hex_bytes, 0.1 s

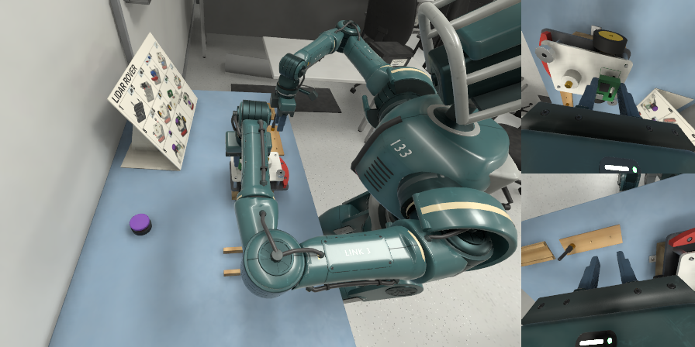R 133 555 712, 0 100 0, 11 0 -99, 32. L 18 529 493, -3 97 26, -99 0 -11, 35. Base. Camera 675, 9 75 65, 99 -12 0

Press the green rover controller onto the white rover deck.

800800800800800800B63801801805800800800FFF800800800
